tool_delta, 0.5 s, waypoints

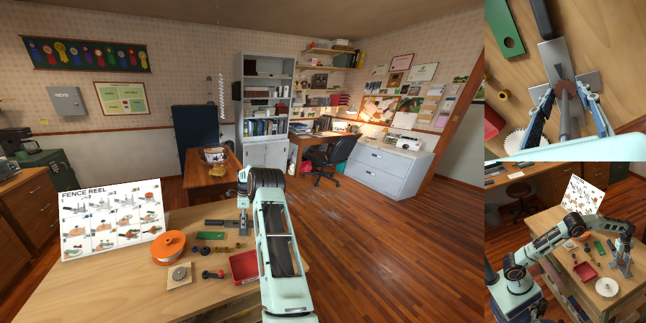R 7 654 699, 0 100 0, 1 0 100, 53. Camera 682, 0 39 92, 100 0 0

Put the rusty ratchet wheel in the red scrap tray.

R500500495500500500488
